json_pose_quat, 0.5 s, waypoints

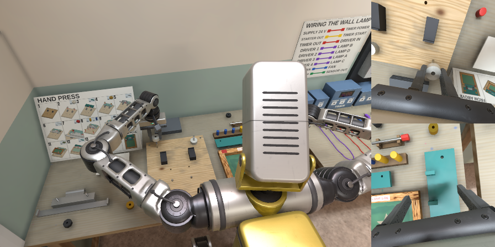R 402 -303 74, 38 5 -92, 11 -99 0, 106. L 488 268 92, 1 0 -100, 1 100 0, 31. Base. Camera -216 229 814, 72 -10 -68, -17 -99 -3
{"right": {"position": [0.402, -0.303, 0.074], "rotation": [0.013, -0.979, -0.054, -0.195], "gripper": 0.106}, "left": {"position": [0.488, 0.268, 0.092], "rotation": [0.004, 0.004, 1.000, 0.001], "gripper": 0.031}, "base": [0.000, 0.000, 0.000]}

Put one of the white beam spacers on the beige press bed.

{"right": {"position": [0.398, -0.328, 0.062], "rotation": [0.000, -0.978, 0.005, -0.208]}, "left": {"gripper": 0.021}}
